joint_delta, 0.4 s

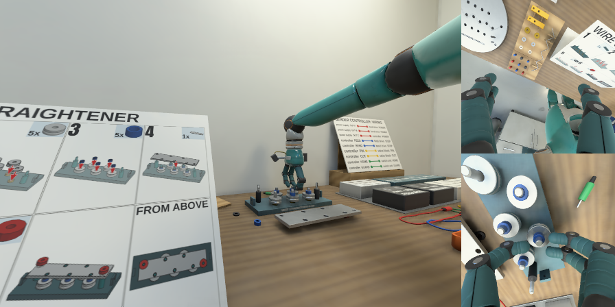R joints 87 95 -92 70 109 -75 31, 443 -607 49, 0 -1 -100, 77 -63 1, 24, tips 0 -21 129, 12 23 130, -12 18 130. L joints 132 69 -84 71 -65 115 -55, 487 283 377, 0 0 -100, 0 -100 0, 126, tips 0 75 145, 12 -74 147, -12 -74 147. Torso joints 463. Base. Head -41 2. Camera 175 -60 201, 75 -66 -4, -66 -75 0

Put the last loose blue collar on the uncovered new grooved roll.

R539535529633463466650496t500502500i500498500m500499500 B500500500 E501500
